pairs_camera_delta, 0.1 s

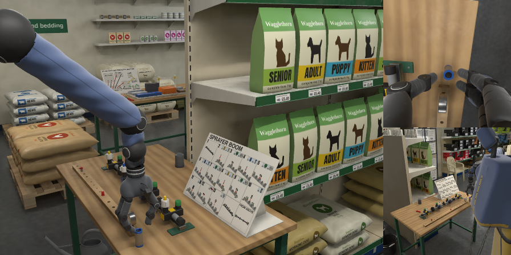R -179 324 1208, 2 96 28, -84 17 -51, 43, tips 0 -34 176, 15 32 178, -15 32 178. Base. Camera 1584, -1 -96 -28

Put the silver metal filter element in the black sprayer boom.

position x=-1 y=+8 z=+3 grip=-1 thumb thumb_x=+0 thumb_y=+0 thumb_z=+0 index index_x=+0 index_y=+0 index_z=+0 middle middle_x=+0 middle_y=+1 middle_z=+0
